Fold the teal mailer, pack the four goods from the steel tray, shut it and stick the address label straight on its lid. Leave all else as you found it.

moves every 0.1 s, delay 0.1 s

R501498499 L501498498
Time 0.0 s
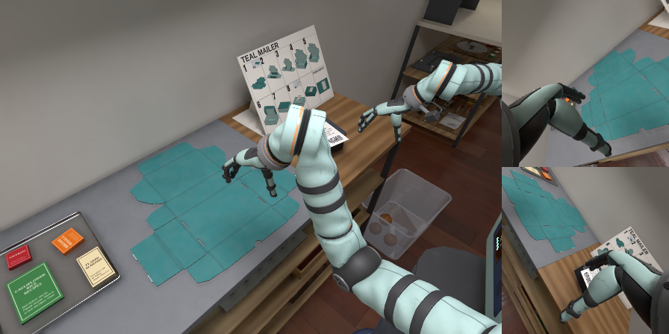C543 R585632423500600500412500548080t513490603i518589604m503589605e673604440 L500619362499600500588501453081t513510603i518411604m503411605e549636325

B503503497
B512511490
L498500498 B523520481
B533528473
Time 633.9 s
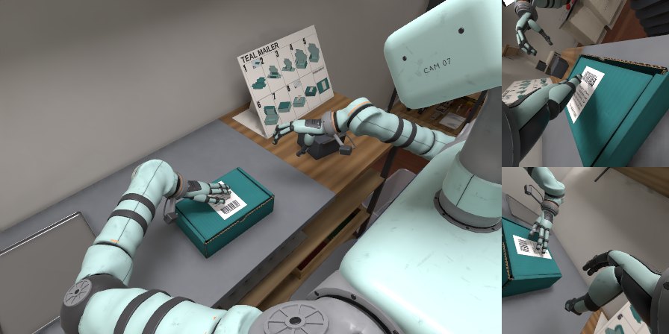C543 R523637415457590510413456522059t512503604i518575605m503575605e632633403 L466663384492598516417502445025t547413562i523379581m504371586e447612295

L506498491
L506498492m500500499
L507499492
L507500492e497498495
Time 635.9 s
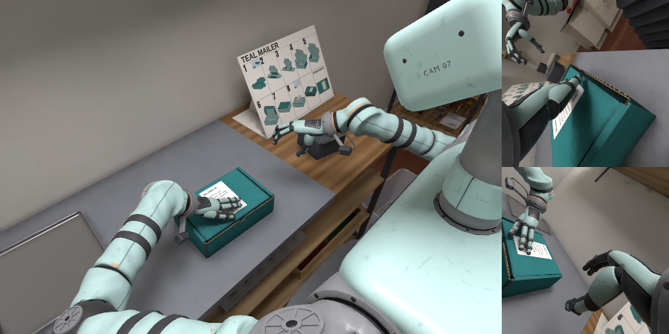C543 R523637415457590510413456522059t512503604i518575605m503575605e632634403 L472668377494598518417505445027t547413562i522378579m503369583e446615288

Li501503503m502505506
L500504499
Li502502503
Lm503505505
L500503499m503504504
L500501499i501504505m503505505
L500499499i501505505m503504504
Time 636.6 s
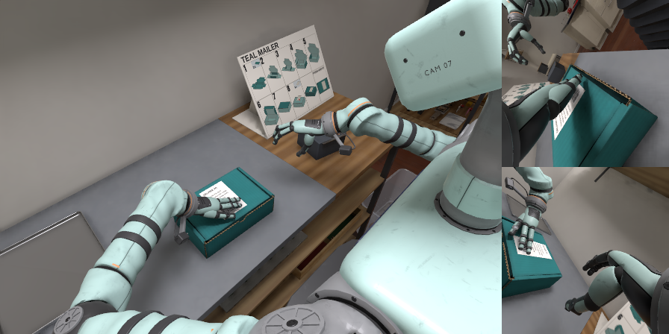C543 R523637415457590510413456522059t512503604i518575605m503575605e632634403 L472668377495598518417506445026t547413562i523378580m503370584e446615288

L500497499i501505505m502505505
L500495499m502504503
L499494498i500503503m502503501
L499494498i500501501
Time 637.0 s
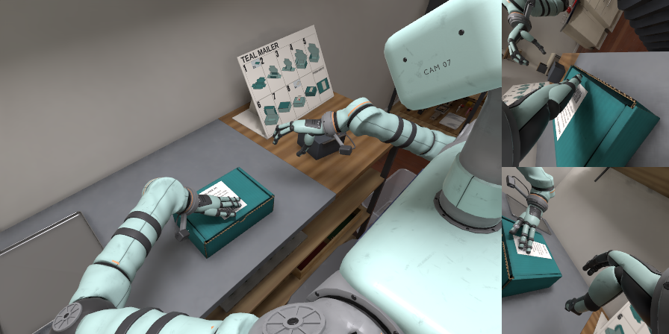C543 R523637416457590510413456522059t512503604i518575605m503575605e632634403 L473666377493598517417504445022t547413562i524382584m505373588e445613288

L499495498i499498498
L499495498i499497497m499498497
L498494497i499497497m498498499
L497495495
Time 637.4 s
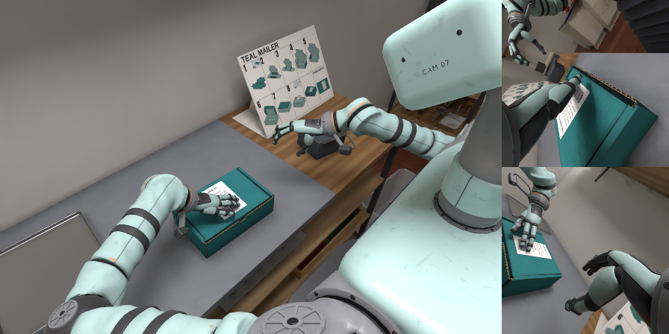C543 R523637415457590510413456522059t512503604i518575605m503575605e632634403 L472665377492598516417502445023t547413562i523381583m505374587e444612288

L495496494
L493496493m499499499
L493497493
L493498493
